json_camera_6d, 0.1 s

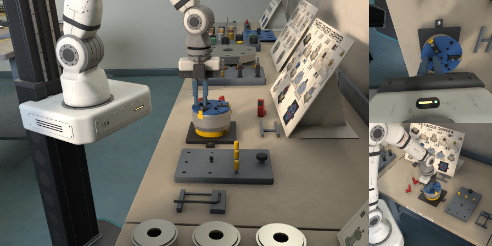R 46 -63 1083, 4 92 38, 100 0 -10, 14. Base. Camera 468, -5 -92 -39
{"arm": {"position": [0.046, -0.063, 1.083], "rotation": [0.089, -0.385, 0.919, 0.995, -0.002, -0.097], "gripper": 0.014}, "base": [0.000, 0.000, 0.000]}

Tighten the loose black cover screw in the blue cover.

{"arm": {"position": [0.046, -0.063, 1.083], "rotation": [-0.372, -0.344, 0.862, 0.927, -0.180, 0.329], "gripper": 0.014}, "base": [0.000, 0.000, 0.000]}
